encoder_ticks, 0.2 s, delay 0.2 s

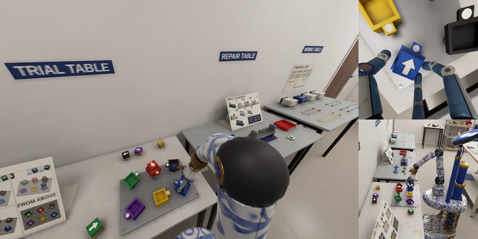R joints -15 5 -25 135 32 34 9, 412 7 61, 22 23 -95, 72 -70 0, 55, tips 0 -71 147, 16 9 146, -16 9 147. Torso joints 388. Base. Camera 28 130 678, 84 -20 -50, -23 -97 0
1881,2103,1764,3585,2409,2435,2147,55,0,-71,147,16,9,146,-16,9,147,388,0,0,2048

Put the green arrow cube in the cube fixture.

1873,2066,1760,3558,2345,2481,2217,54,0,-70,147,15,9,146,-15,9,147,388,0,0,2048
